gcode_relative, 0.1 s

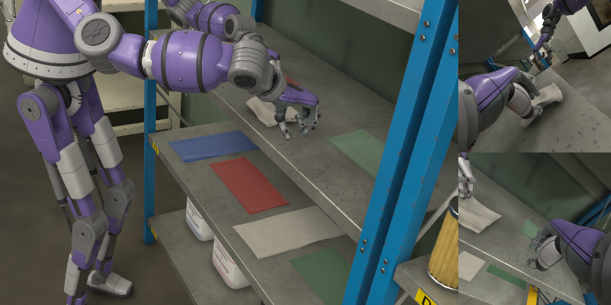R 646 -226 1018, 15 14 -98, 71 68 21, 22, tips 15 28 124, 24 66 126, 6 65 126, -10 40 66. L 526 5 987, 39 -39 -84, -59 59 -55, 22, tips 15 -28 124, 24 -65 125, 7 -66 125, -10 -40 66. Camera 773 -1228 1549, -22 83 -51, 95 31 9

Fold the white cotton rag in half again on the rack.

T1 G91 G1 X0.0 Y0.0 Z0.0 A0.0 B0.0 C0.0 S22.8
T2 G91 G1 X-1.0 Y0.4 Z14.1 A0.0 B0.0 C0.0 S22.8
